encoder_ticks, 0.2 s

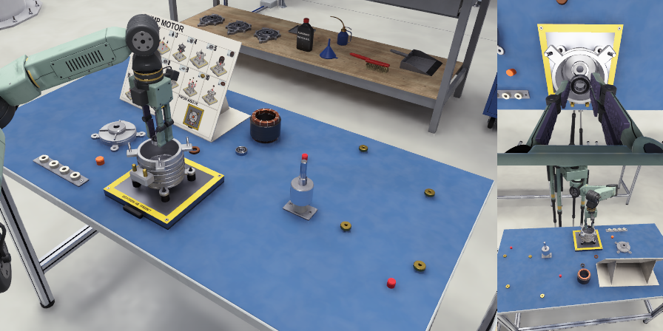R joints -38 108 72 94 70 106 -45, 705 -107 174, 0 0 -100, -29 -96 0, 33. Torso joints 619. Base. Camera -122 -608 796, 75 25 -61, 31 -95 0
1620,3274,2862,3119,2849,3255,1535,33,619,0,0,2048

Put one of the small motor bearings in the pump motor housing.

1607,3290,2891,3132,2835,3221,1541,23,618,0,0,2048
